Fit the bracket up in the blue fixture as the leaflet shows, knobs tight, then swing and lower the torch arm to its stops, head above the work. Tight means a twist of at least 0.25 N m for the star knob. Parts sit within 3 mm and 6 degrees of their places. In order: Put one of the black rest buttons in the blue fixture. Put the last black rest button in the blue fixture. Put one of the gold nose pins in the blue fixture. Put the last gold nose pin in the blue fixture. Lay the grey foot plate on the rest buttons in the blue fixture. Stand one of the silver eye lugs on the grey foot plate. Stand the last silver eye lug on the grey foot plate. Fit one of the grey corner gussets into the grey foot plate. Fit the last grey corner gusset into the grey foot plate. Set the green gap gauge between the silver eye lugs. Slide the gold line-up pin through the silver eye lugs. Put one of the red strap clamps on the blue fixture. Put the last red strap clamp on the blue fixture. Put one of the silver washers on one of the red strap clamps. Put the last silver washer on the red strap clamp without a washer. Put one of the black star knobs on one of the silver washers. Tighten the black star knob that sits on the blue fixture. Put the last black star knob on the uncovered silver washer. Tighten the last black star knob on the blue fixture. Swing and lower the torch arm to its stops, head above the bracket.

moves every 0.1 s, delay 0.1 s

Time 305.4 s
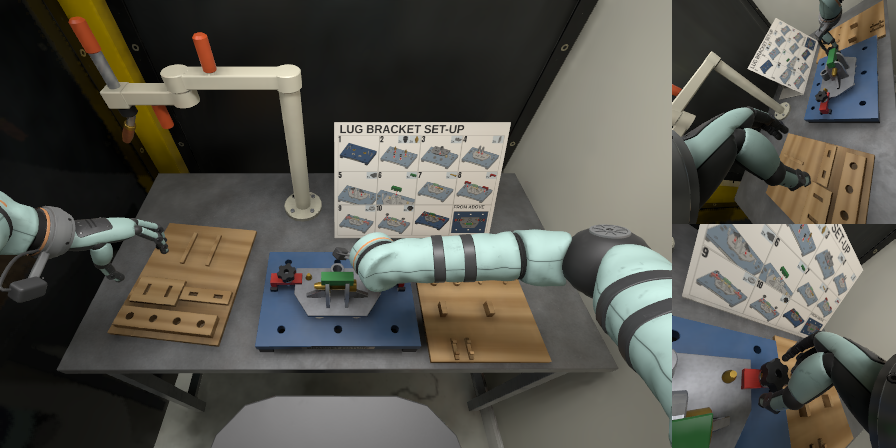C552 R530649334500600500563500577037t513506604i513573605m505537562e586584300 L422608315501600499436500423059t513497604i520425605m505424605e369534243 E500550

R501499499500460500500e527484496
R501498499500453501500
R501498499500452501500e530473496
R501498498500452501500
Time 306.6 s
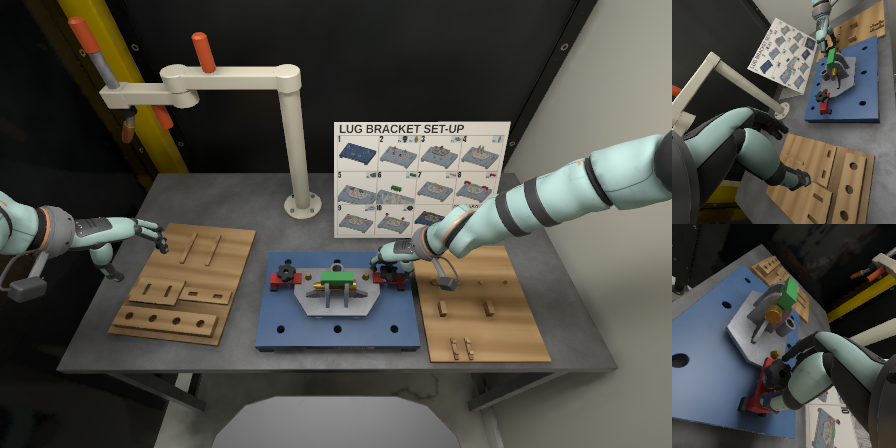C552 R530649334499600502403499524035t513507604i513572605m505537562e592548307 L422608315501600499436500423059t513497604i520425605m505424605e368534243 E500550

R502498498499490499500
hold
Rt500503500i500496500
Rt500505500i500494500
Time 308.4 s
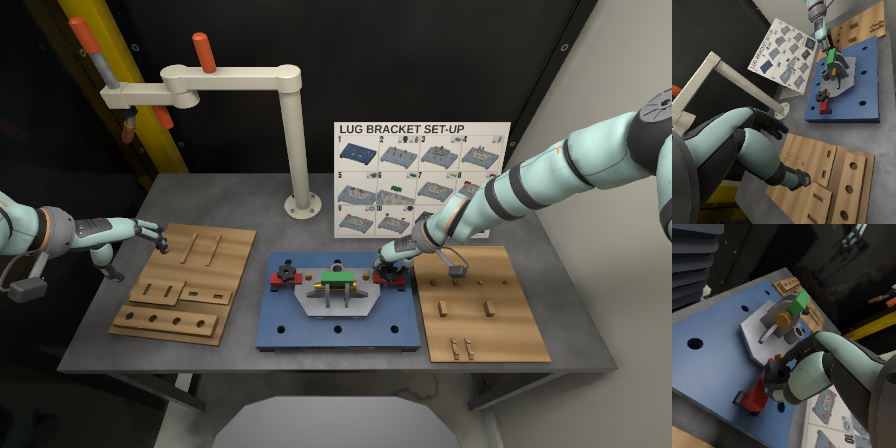C552 R530649333500600500400500508019t513519604i513564605m505537561e584543310 L422608315501600499436500423059t513497604i520425605m505424605e369534243 E500550

R500499500500530501500m500500497
R500499499500537501500t503522493i502479495
R501499498500538500500t505527491i503477493m500500497e541540476
R502499499500538500500t508531489i503474492
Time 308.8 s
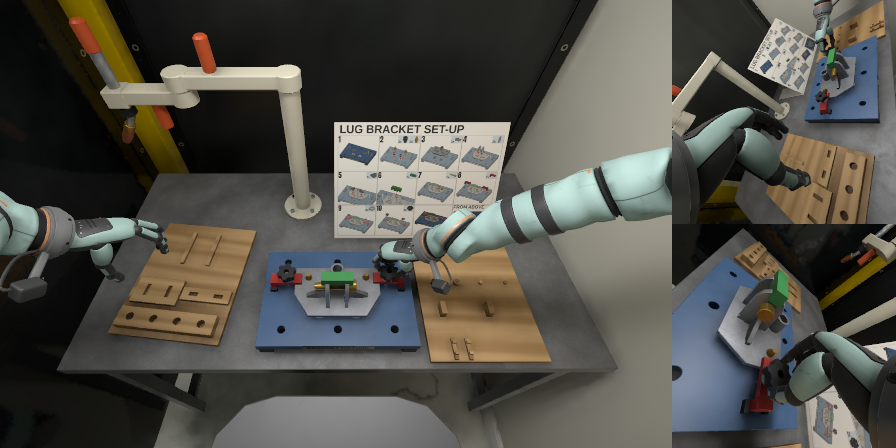C552 R530649334500600500414500551018t509519604i513563605m505537557e596551305 L422608315501600499436500423059t513497604i520425605m505424605e368534243 E500550

R501499500501536500500t509533487i503470489m500500497
R501498499501522500500t510535484i503466486
R502498500501508500500t510537483i504465485m500500498
R502499500m500501498
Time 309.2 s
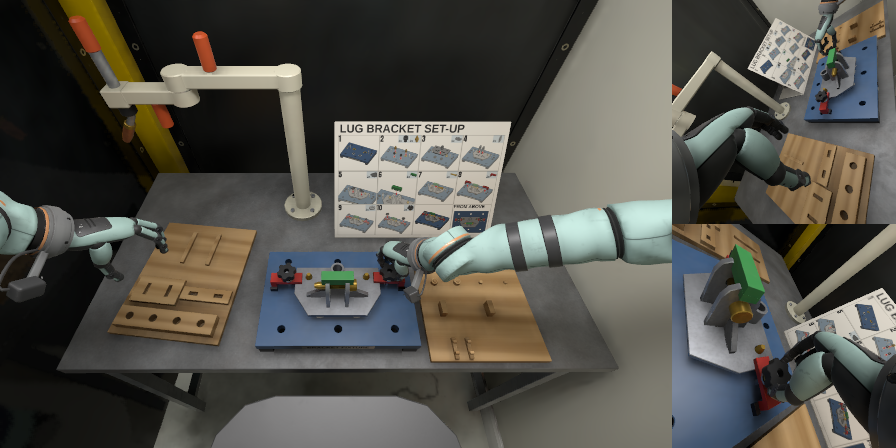C552 R530648334500600500441500581017t509521604i514563605m505537554e605564298 L422608315501600499436500423059t513497604i520425605m505424605e369533243 E500550

hold
R501499499500503500500
R501499499500516500500
R501499499500531500500
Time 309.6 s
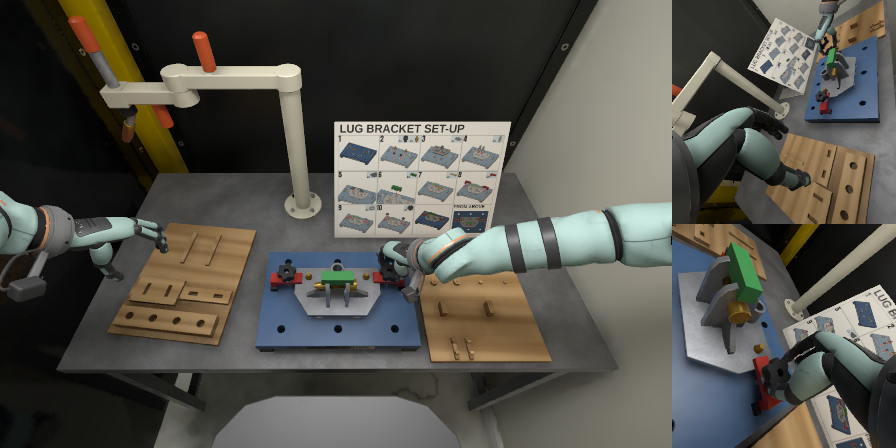C552 R530648334500600500446500584017t510520604i514563605m505538553e605565297 L422608315501600499436500423059t513497604i520425605m505424605e369533243 E500550

R501499500501538500500t510537482e489525499
R502499500501536500500
R502499499501523500500t516536482
Rt519536483
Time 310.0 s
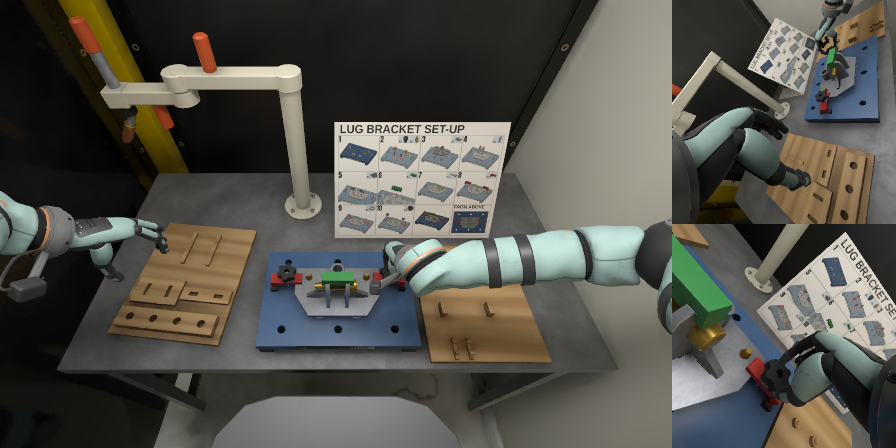C552 R530649334499600500493500600015t502522603i516561605m505538553e601576296 L422608315501600499436500423059t513497604i520425605m505424605e369534243 E500550

Rt521536482
hold
Rt516528490i501471489
Rt507510498i500490498
Rt500499500i500501500
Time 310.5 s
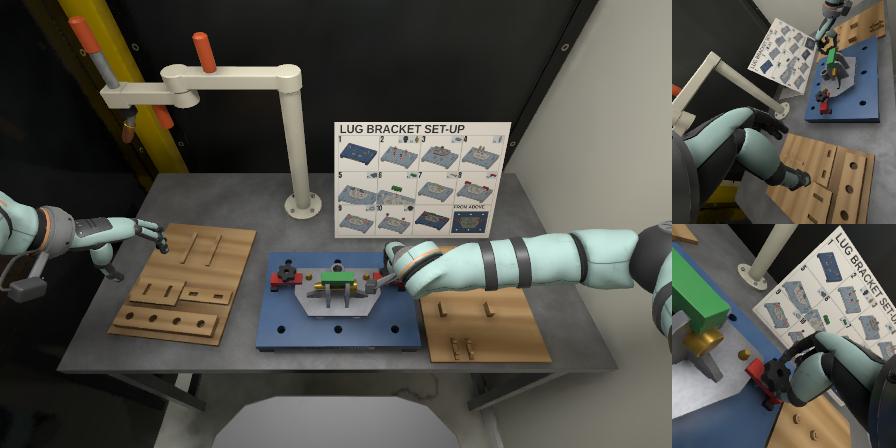C552 R530649334499600501496499600015t502522602i516561605m505538553e600577296 L422608315501600499436500423059t513497604i520425605m505424605e369534243 E500550

Rt500499500
Rt501498500i500502500
Rt500498500i499501500
Rt502493500i499505500m500500501
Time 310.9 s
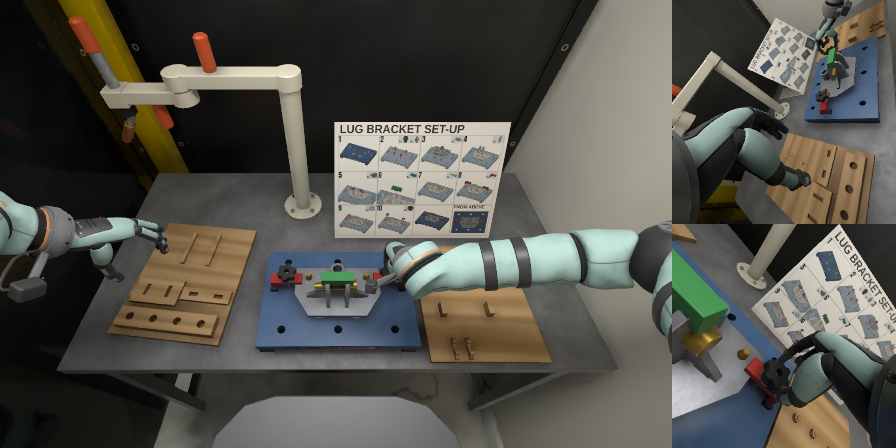C552 R530649334499600501497499600018t501520603i517564605m505538553e600577296 L422608315501600499436500423059t513497604i520425605m505424605e369534243 E500550

Rt506486501i498512500m500499505
Rt509487502i497514500m500498506
Rt508491502i497508500m500499506
Rt506496501i498500500m500500505
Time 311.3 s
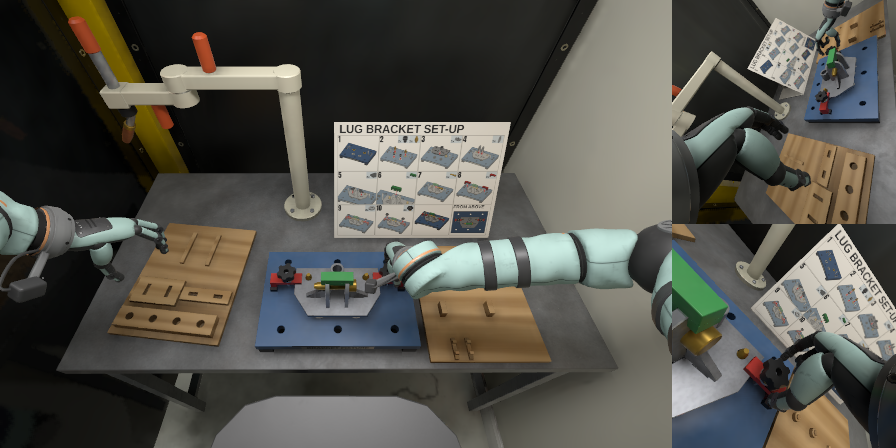C552 R530649334500600500497500600034t506510604i515575606m505537557e600577296 L422608315501600499436500423059t513497604i520425605m505424605e369534243 E500550

Ri499495500
Rt502500500m500500503
hold
Rm500500501
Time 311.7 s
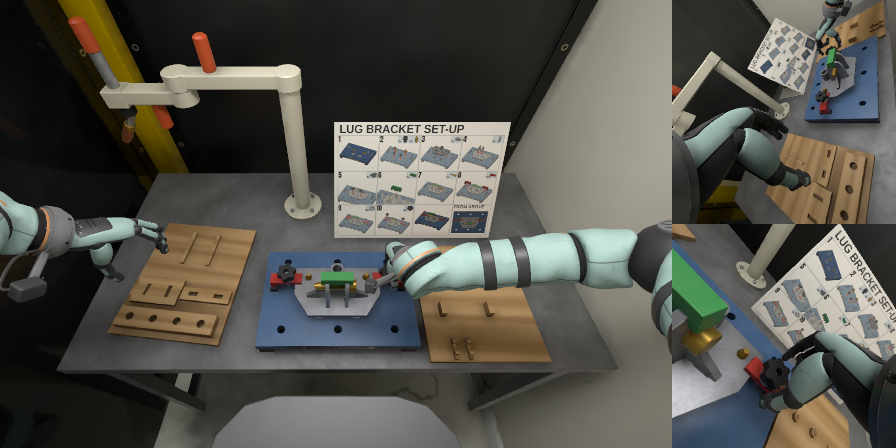C552 R530649334500600500497500600037t512506604i513573605m505536562e600577296 L422608315501600499436500423059t513497604i520425605m505424605e369534243 E500550

Rt501500500
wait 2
R501499499500480500500t500502500i500498500
R501499499500458500500t500508500i500492500m500500498e516471501
R501498499500451500500t500503500i500498500m500501500
R501498499499450500500t500499500i500501500
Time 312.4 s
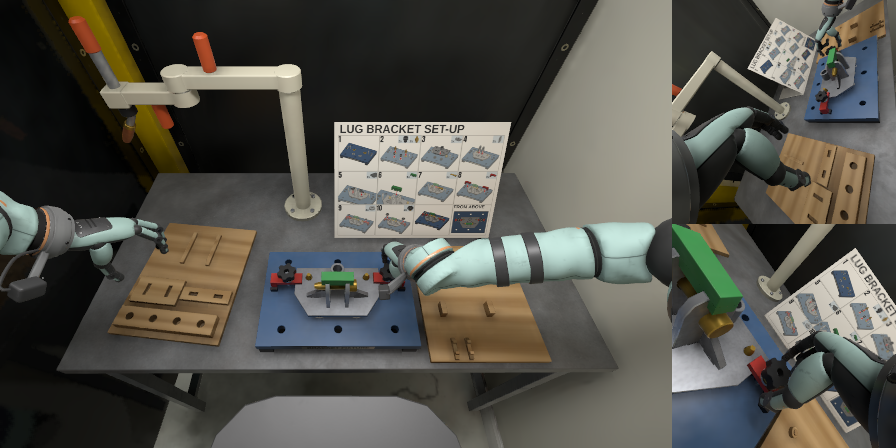C552 R530649334500600501467500594034t513508605i513571606m505536562e603571296 L422608315501600499436500423059t513497604i520425605m505424605e369533243 E500550

R501498499499450501500m500500501e487453518
R500498499499450501500
R500497501500450501500
R501496502500451500500e435461527
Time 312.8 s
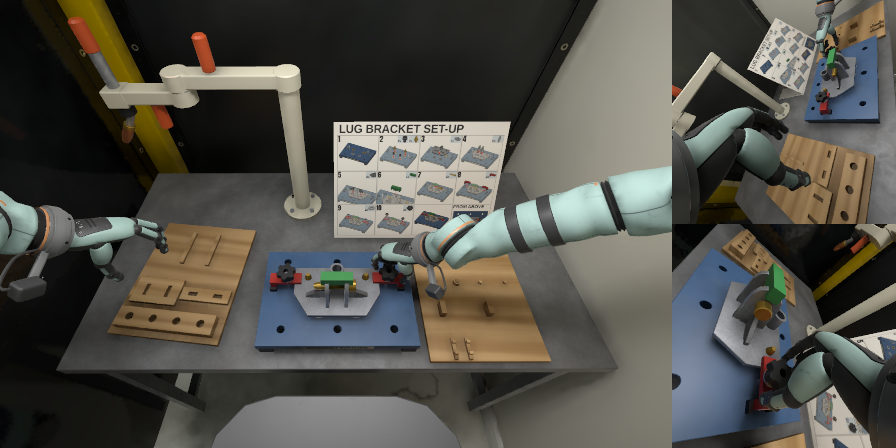C552 R529649333500600500411500545035t513507605i513572606m505537562e597552304 L422608315500600499436500423059t513497604i520425605m505424605e368534243 E500550

R502496501500451499500e450484516
R503497499499453499500e467502509
R504498498499471499500
R503500498499490499500
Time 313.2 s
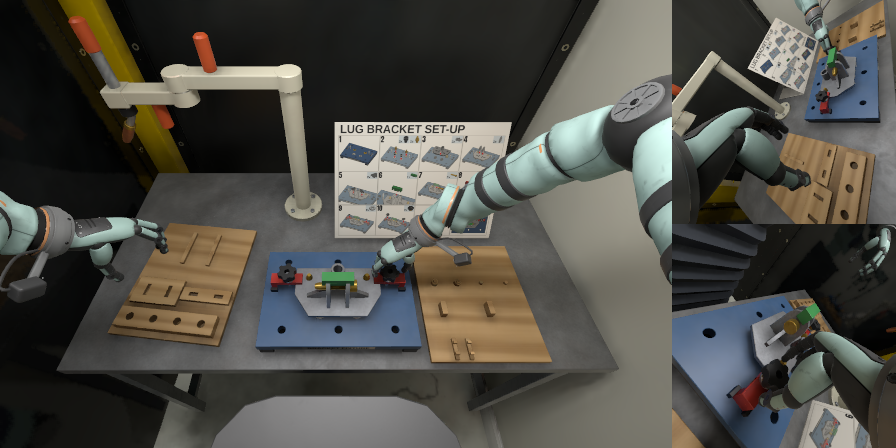C552 R530648334499600501404499474035t513507605i513572606m505537562e577543311 L422608315501600499436500423059t513497604i520425605m505424605e369533243 E500550

hold
Rt500503500i500498500
Rt500505500i500496500
Rt500505500i500496500
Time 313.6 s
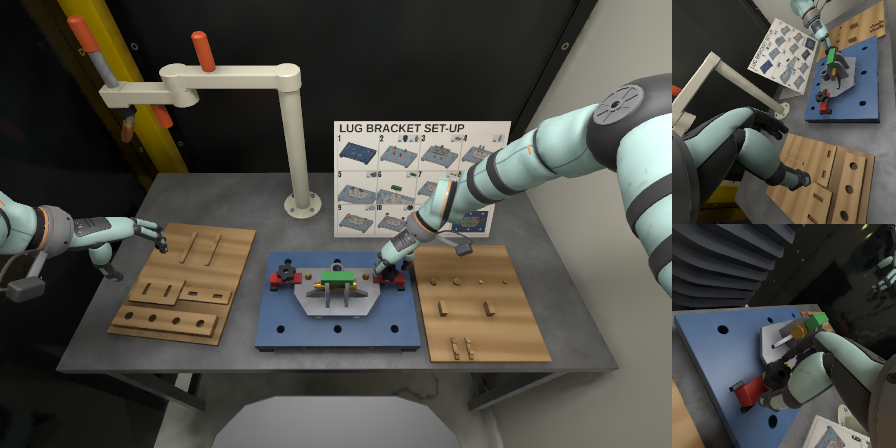C552 R530648333500600500406500465035t513507605i513572606m505537562e575544312 L422608315501600499436500423059t513497604i520425605m505424605e369533243 E500550

Rt500505500i500495500
Rt500504500i500495500
Rt500504500i500495500
R501498499t500504500i500495500
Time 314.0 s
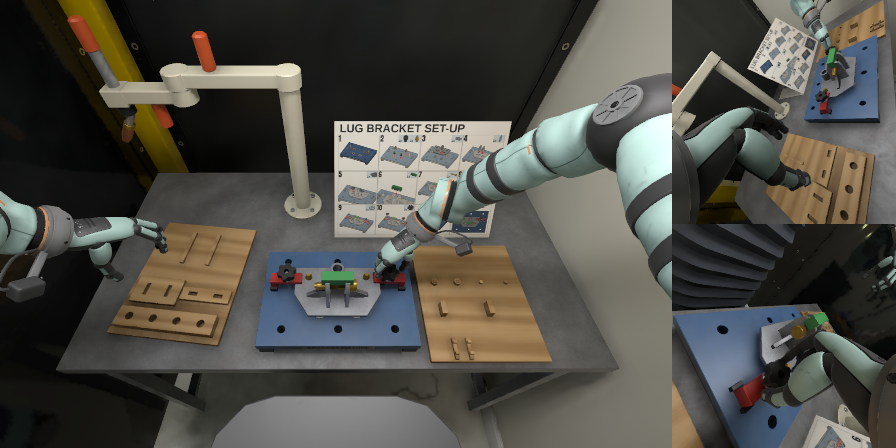C552 R530648333500600500406500465026t513513605i513566606m505537562e575544312 L422608315501600499436500423059t513497604i520425605m505424605e369533243 E500550

Rt500504500i500499500
Rt500504500
Rt500504500
R501499499500503500500t499500500i500498500e506503499
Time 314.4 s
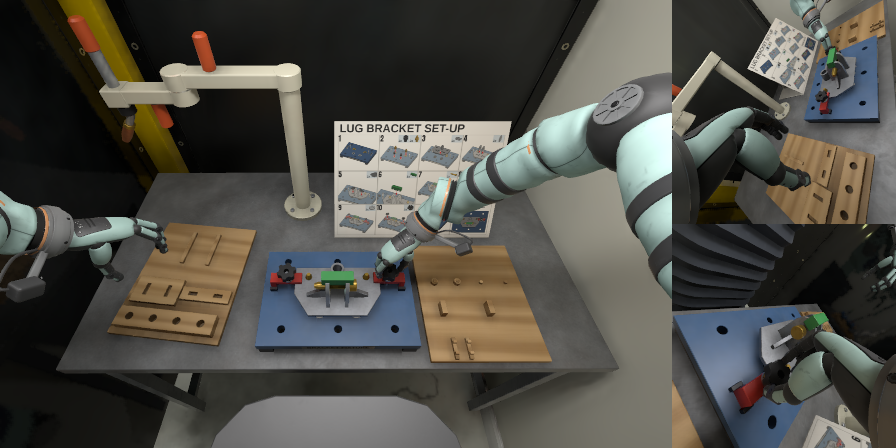C552 R530648333500600500406500465021t513517605i513564606m505537562e575544312 L422608315501600499436500423059t513497604i520425605m505424605e369533243 E500550

R501499499500516500500t501514497i502484497m500500499e518503496
R501499499500530500500t503528490i504470490m500500497
R501499499501537501500t505538483i505462482
R501499499501538501500m500500497
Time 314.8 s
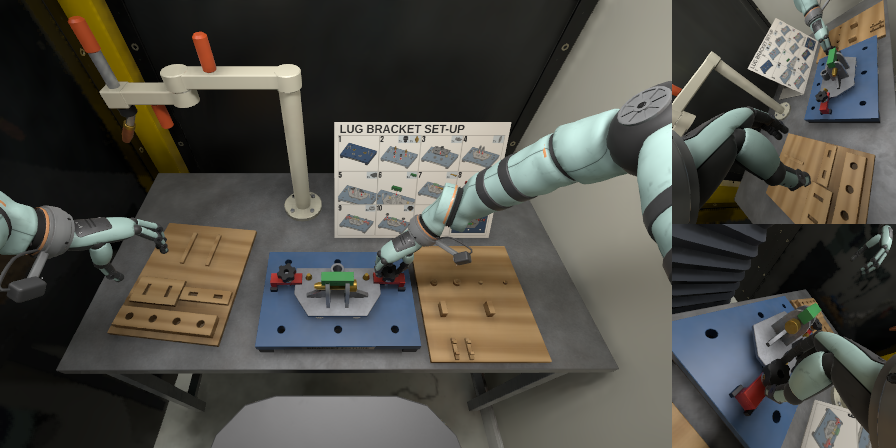C552 R530649333500600500401500489019t510518604i516562606m505537562e581544310 L422608315501600499436500423059t513497604i520425605m505424605e369533243 E500550

R501498499500538500500t511538483i500463482m500500497
R502498501500536500500t518537483
R503498503501523500500t523537483m500500497
hold
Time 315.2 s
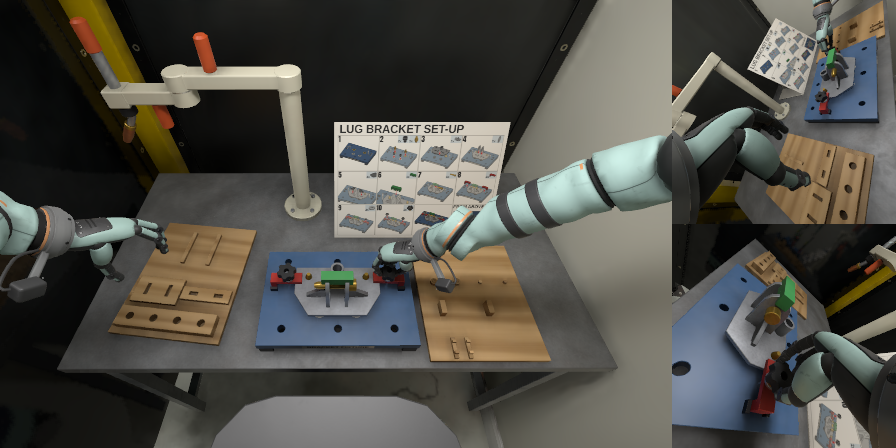C552 R530649333500600499410500543014t501522603i518559605m505537558e595549306 L422608315501600499436500423059t513497604i520425605m505424605e369534244 E500550

Rt522536483m500500497
hold
R504498506501503500500t523536482i501465482m500500498
R504498506501511500500
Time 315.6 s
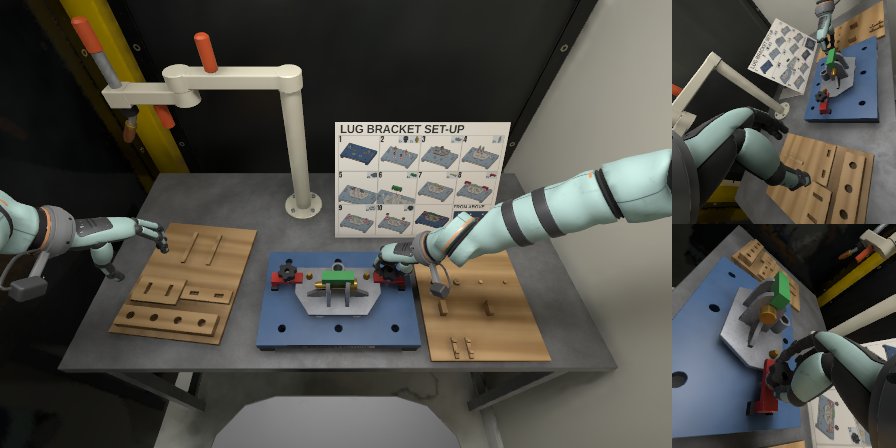C552 R530649333500600500412500548013t502522603i519559605m505537555e597551305 L422608315501600499436500423059t513497604i520425605m505424605e369534244 E500550

R504498506501519500500t522537481m500501498
R504498507501522500500t511535484i500466483
R505499509501522499500t510536483i501464482
R510499509501514499500t496519490
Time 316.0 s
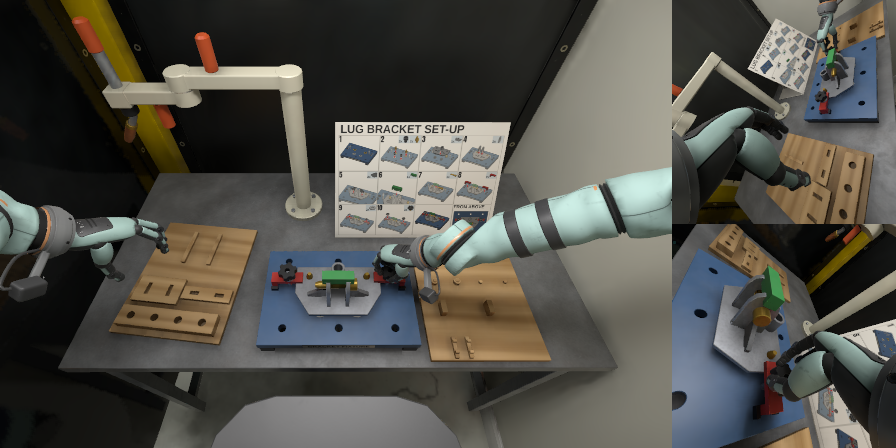C551 R529648333499600499424500565000t521538599i516555605m505537553e601556303 L422608315501600499436500423059t513497604i520425605m505424605e370534245 E500550

Rt497506498
hold
Ri503470482
Rt498504498i502470482
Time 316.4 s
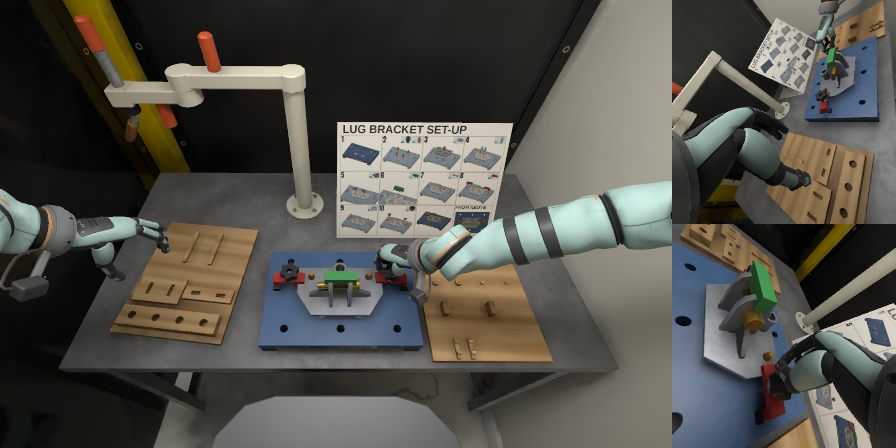C552 R529648332499600499431500573000t519549594i516552604m505538552e604559301 L423608315501600499436500423059t513497604i520425605m505424605e371534244 E500550

Rt497494503i501478489m500500502
Rt495474510i498501499m500500505
Rt494463511i498518501m500499509
Rt493459510i498522501
R511502505501502499500t490452507i498521499m500499506
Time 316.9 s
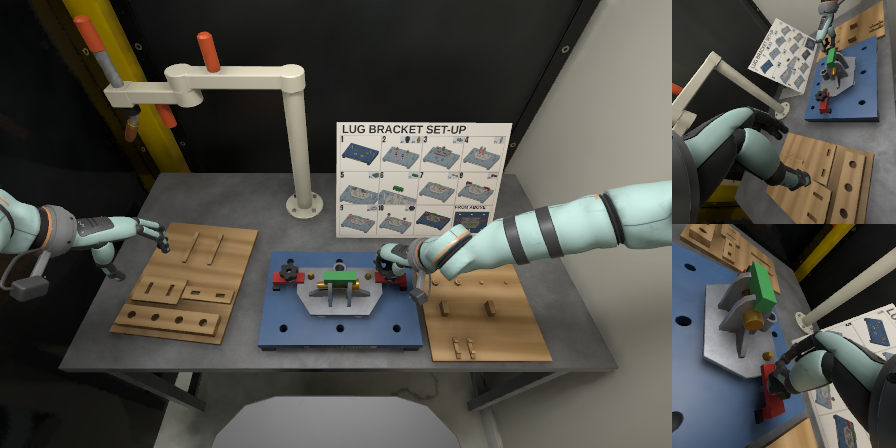C552 R530648333499600500432500573000t523544596i516557605m505537557e604559302 L423608315501600499436500423059t513497604i520425605m505424605e371534245 E500550

Rt489452502i497510499
Rt491452499i498502500m500500501
Rt491456495i498497500
Rt500497499i500497500
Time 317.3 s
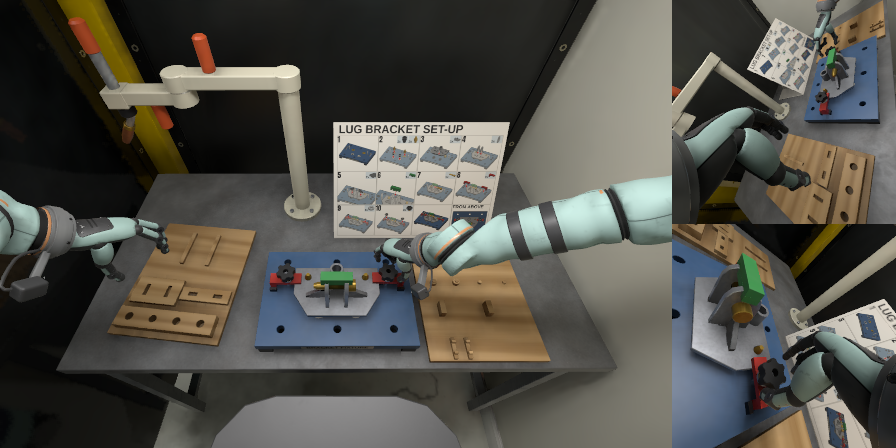C552 R530648334500600500433500574044t512500604i513576605m505536563e602558301 L422608315501600499436500423059t513497604i520425605m505424605e368534244 E500550

Rt503516503i500498500
Rt503519504
Rt502514502
hold
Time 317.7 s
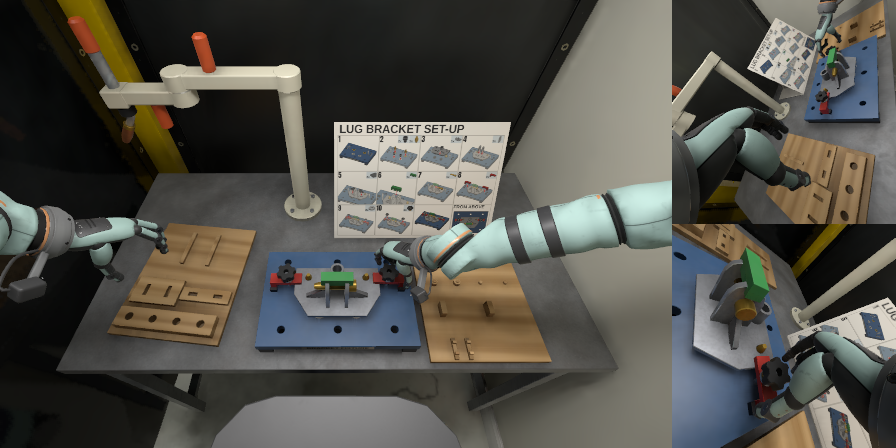C552 R530648334500600500433500574043t512499604i513573605m505536562e602559300 L422608315501600499436500423059t513497604i520425605m505424605e369533243 E500550

hold
hold
hold
hold
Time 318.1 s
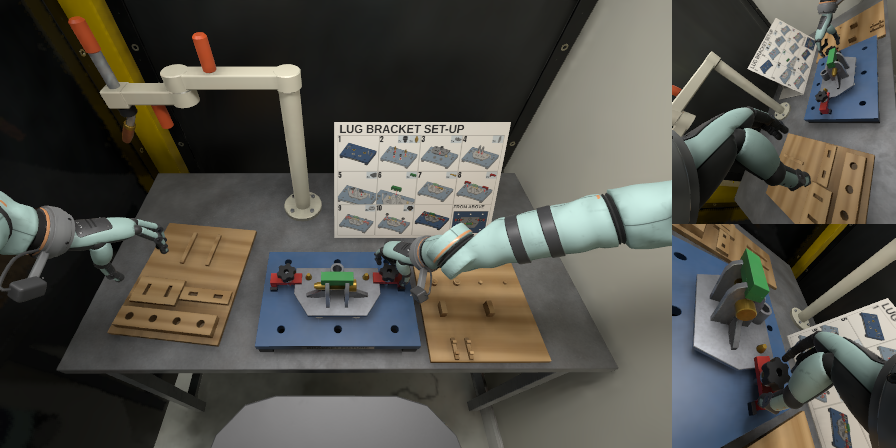C552 R530648334500600500433500574036t513506604i513573605m505536562e602559300 L422608315501600499436500423059t513497604i520425605m505424605e369534243 E500550

hold
hold
R501497499 L501486499
R501494499 L501471500501500501500
R501490499 L500456502502501502500
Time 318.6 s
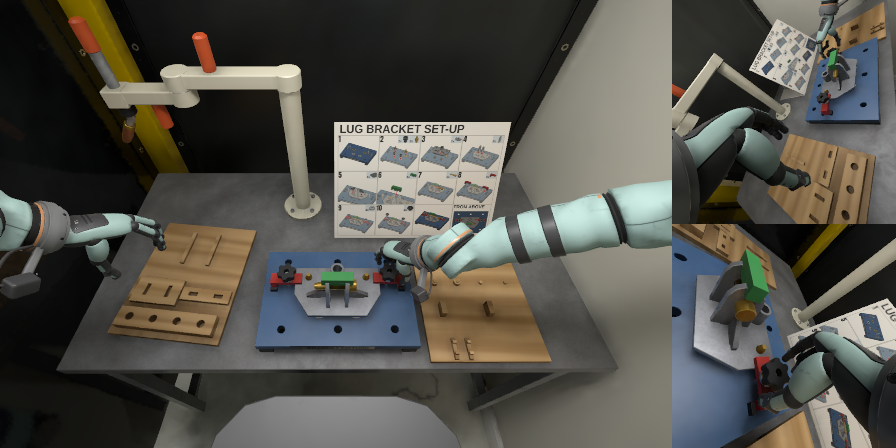C552 R530648334500600500433500574036t513506604i513573605m505536562e602559300 L422604315501600499436500423059t513497604i520425605m505424605e369532243 E500550

R502486499 L500445503502502502500
R507476500500502500500 L498440507503502503500
R516468502500505500500t499499500i500501500 L496440513505503506500
R533472506499510500500e519472486 L494442519508505509500
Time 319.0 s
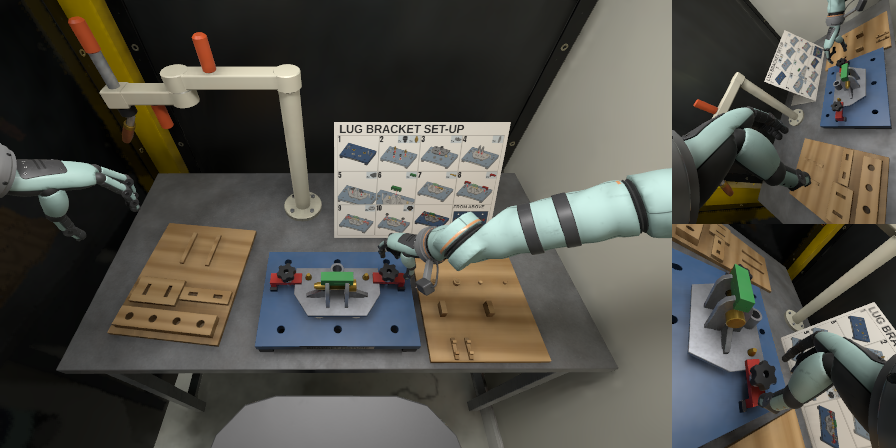C552 R532640334500600501435499576036t513506604i513573605m505536562e604553300 L421580318495600504434500425059t513497604i520424605m505424605e372522237 E500550

R549481509499514500500t500498500i500502500e525479478 L491446526510506511500i500501500
R556490511500517500500e526487475 L488454534514508514500
R559497512500518500500t500498500i500502500e522492476 L485461542518509516500t500499500i500499500
R555500510500516500500t500499500 L483473547521510518500i501500500m500501500
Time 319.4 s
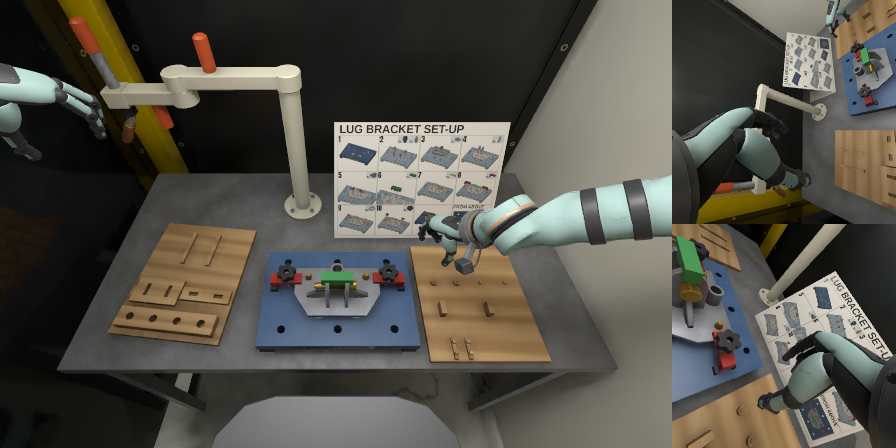C552 R554633339500600500453500588039t513504605i513574605m505536562e614543291 L415559332479595523426500433059t513497604i520425605m505424605e370527244 E500550

R548498509500514500500t500499500 L481483551524511519500
R535500505500511500500 L479494553526512518500t500495500i500503500m500502500
R521499503500507499500 L477499554527512518500t500499500i500501500m500501500
R511498502500504499500 L476502554528511517500
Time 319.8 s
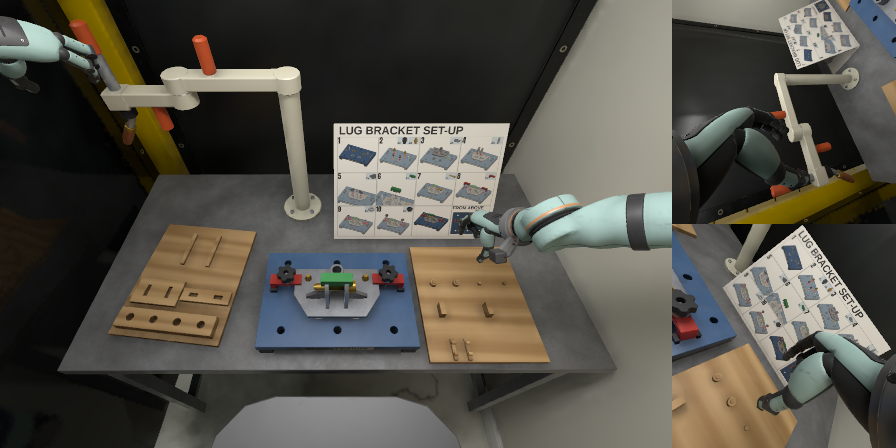C552 R572634343499600500471500596040t513503605i512575605m505536562e621543282 L406553356464573558415500447056t513494604i520426605m505426605e370538256 E500550

R505498501 L477503554529512515500
L478503551528512513500
R501499499 L480502545526510511500
L485503533520506508500
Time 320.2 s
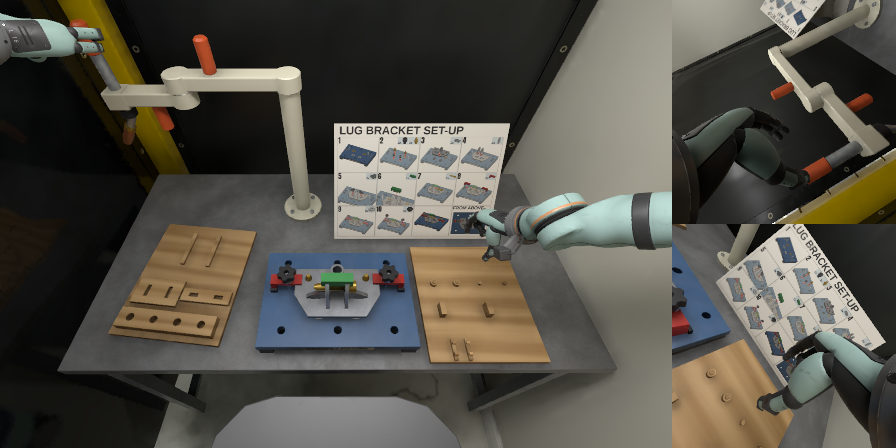C552 R574634343500600500473500596040t513503605i512575605m505536562e622542281 L396553381466536587407500463056t513495604i520426605m505426605e372554266 E500550

L491502520513503505500
L495500510508502503500
L498500504504501502500
L500499501502500501500
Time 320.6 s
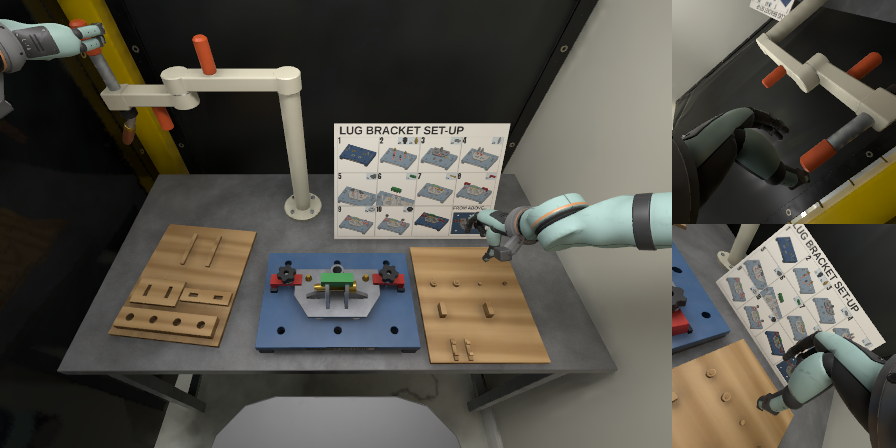C552 R574634343500600500473500596040t513503605i512575605m505536562e622542281 L392553389469518594405500469056t513495604i520426605m505426605e377564272 E500550

hold
L500499499
hold
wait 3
R500498499
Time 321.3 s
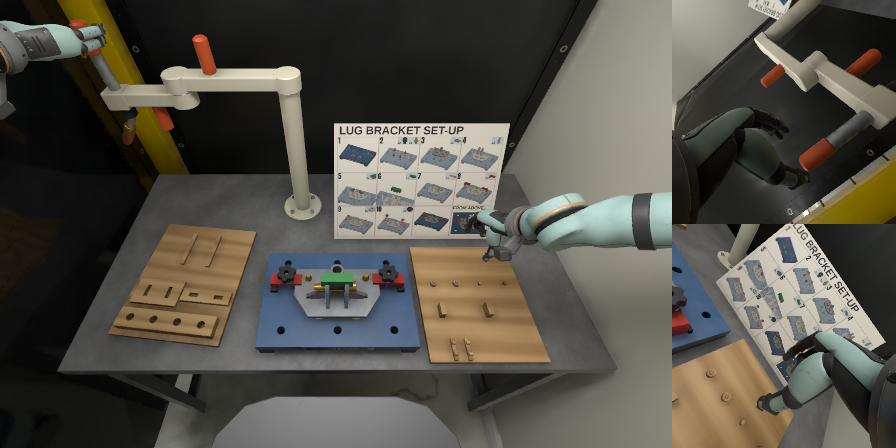C552 R574634343500600500473500596040t513503605i512575605m505536562e622542281 L392553390469517594405500469056t513495604i520426605m505426605e377565273 E500550

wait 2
L496501510
L492504521
R500499499 L491505527500499499500
L491505528
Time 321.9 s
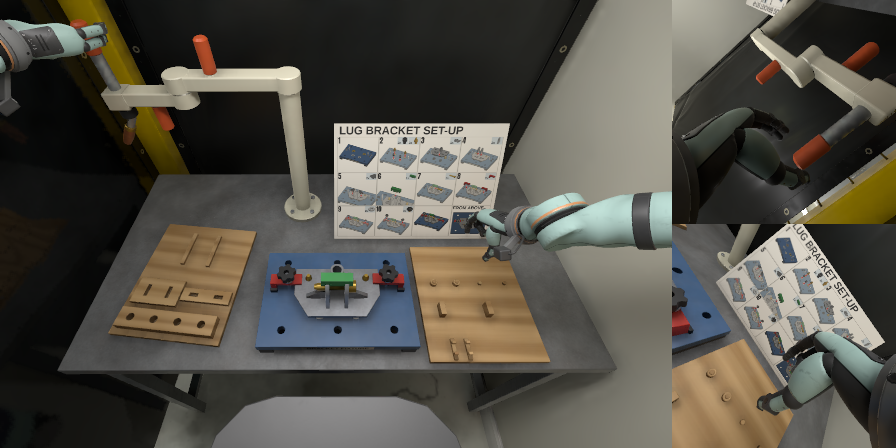C552 R574634343500600500473500596040t513503605i512575605m505536562e622542281 L390554395469517594405500469056t513495604i520426605m505426605e381566278 E500550

L492504524
L494501518
L498499509
hold
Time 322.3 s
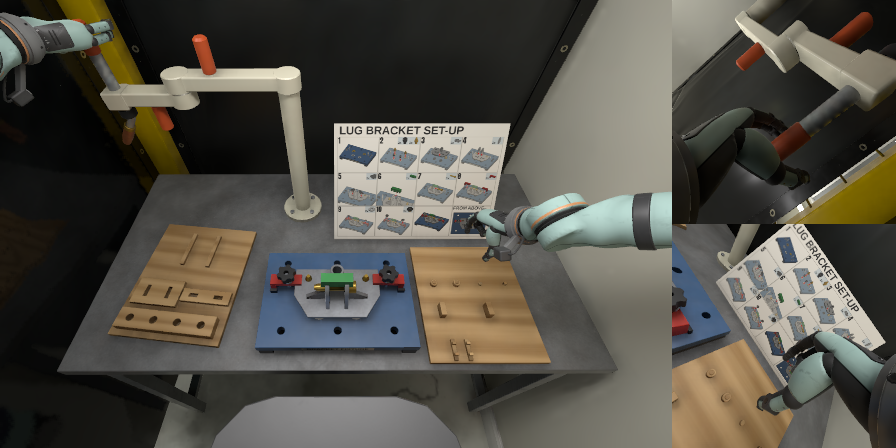C552 R574634343500600500473500596040t513503605i512575605m505536562e622542281 L386557406469517594405500469056t513495604i520426605m505426605e389566289 E500550

hold
L499498498t500497500i500502500m500503500
Lt500495500i500504500m500505500
Li500504500
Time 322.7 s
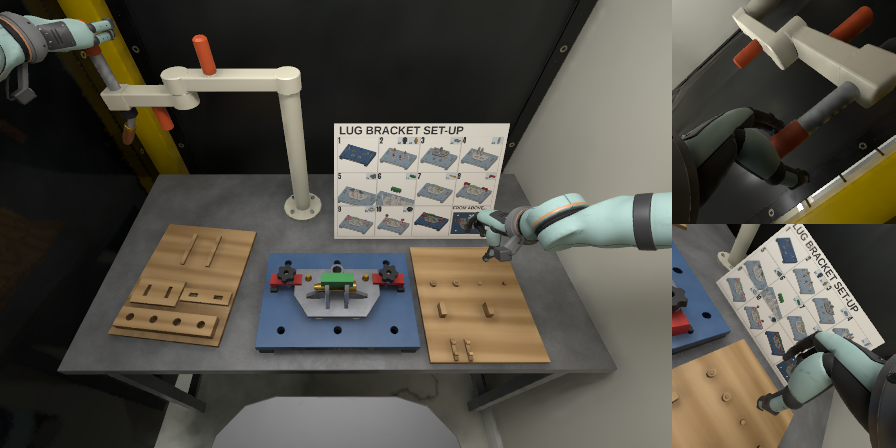C552 R574634343500600500473500596040t513503605i512575605m505536562e622542281 L386557406469517593405500468056t513495604i520426605m505426605e390566290 E500550

Lt500495500i500505500m500505500
Lt500496500i500505500m500505500
Lt500496500i500505500m500505500
Lt500496500i500505500m500505500
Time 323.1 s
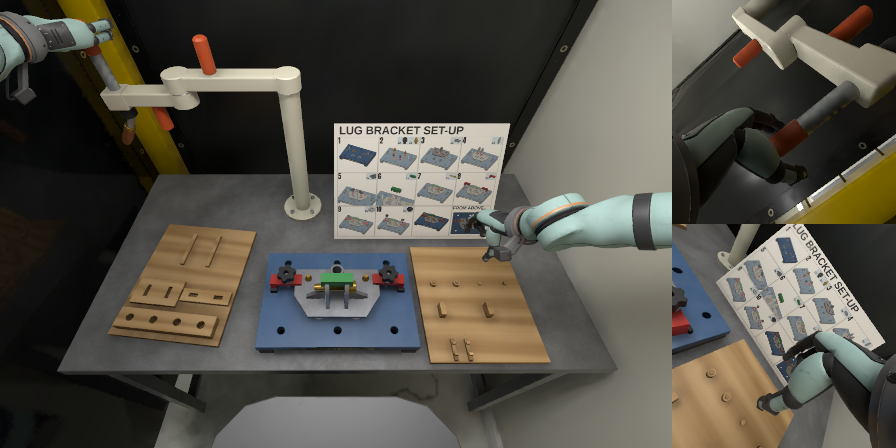C552 R574634343500600500473500596040t513503605i512575605m505536562e622542281 L386557406469517593405500468044t513489604i520432605m505432606e390566290 E500550

Lt500496500i500505500m500506500
Lt500496500i500505500m500505500
Lt500496500i500506500m500506500
Lt500496500i500506500m500506500
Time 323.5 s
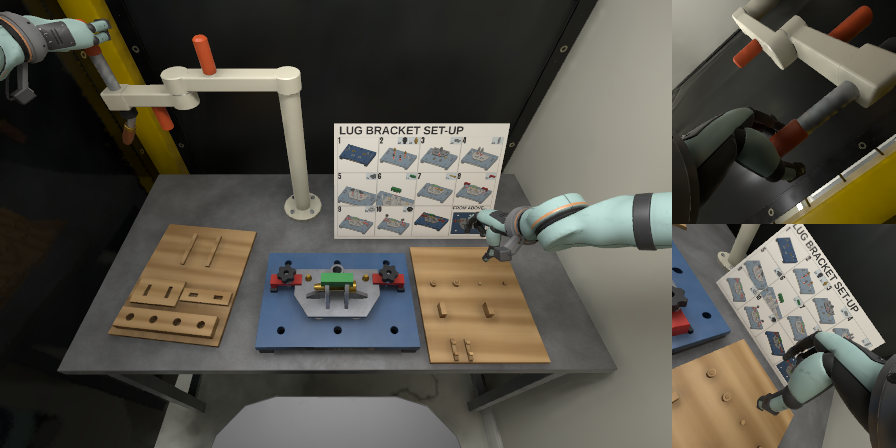C552 R574634343500600500473500596040t513503605i512575605m505536562e622542281 L386557406469517593405500468034t513485605i520438605m505439606e390566290 E500550

Lt500496500i500506500m500506500
Lt500496500i500506500m500506500
Lt500496500i500506500m500506500
Lt500495500i500506500m500506500
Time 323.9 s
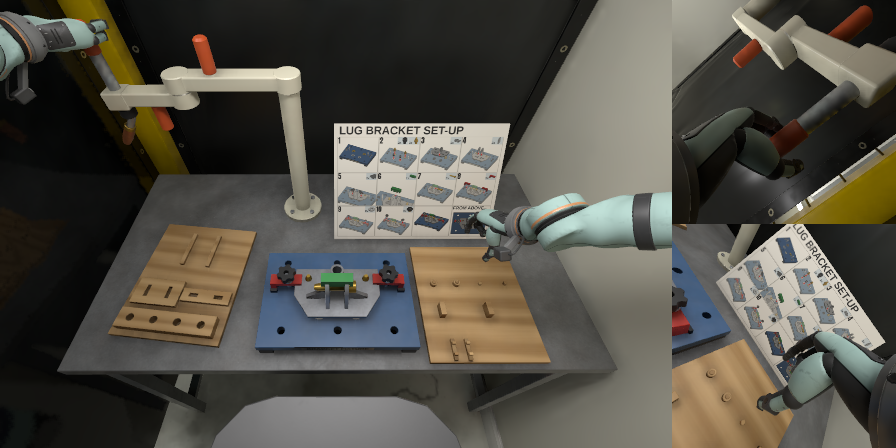C552 R574634343500600500473500596040t513503605i512575605m505536562e622542281 L386557406469517593405500468023t513481605i520445606m505446606e390566290 E500550

Lt500495500i500506500m500506500
Lt500495500i500506500m500506500
Lt500495500i500506500m500506500
Lt500495500i500507500m500506500
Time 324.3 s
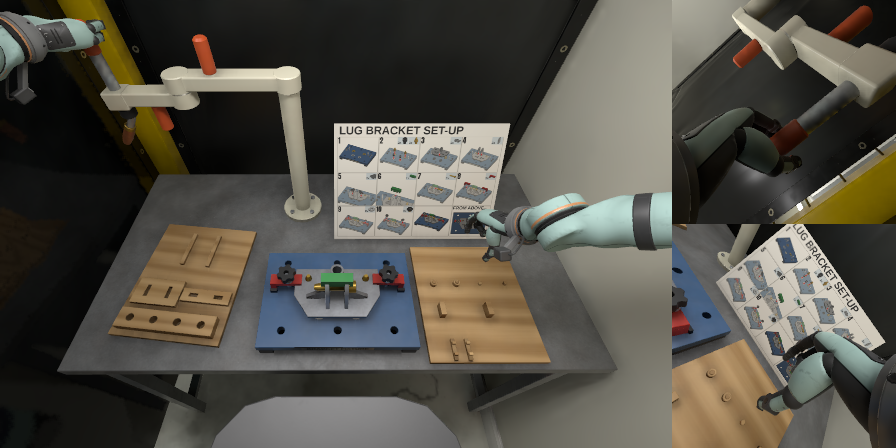C552 R574634343500600500473500596040t513503605i512575605m505536562e622542281 L386557406469517593405500468011t513475605i520451606m505453606e390566290 E500550

Lt500495500i499502499
Lt500499500i499504499m500501499
Lt501487495i497509496m499505496
Lt503475489i496514494m499510493
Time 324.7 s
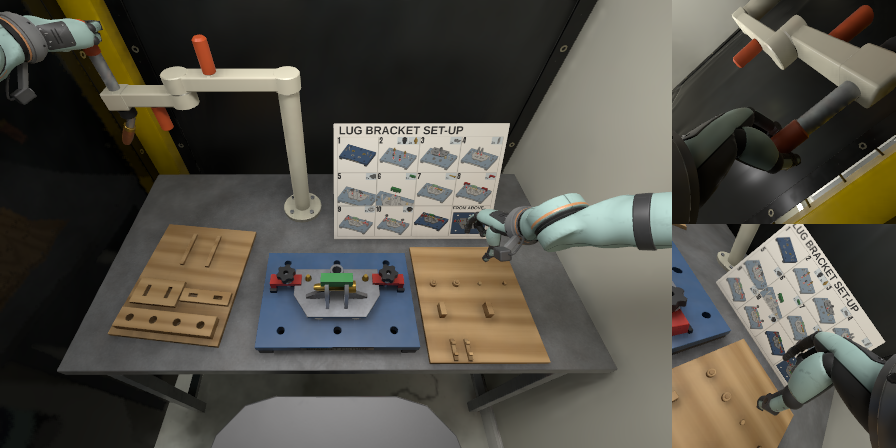C552 R574634343500600500473500596040t513503605i512575605m505536562e622542281 L386557406469517593405500468004t513473605i520454606m505458606e390566290 E500550

Lt504468483i495519491m499514491
Lt503473486m499510494
Lt503477488
Lt502478489m500504498
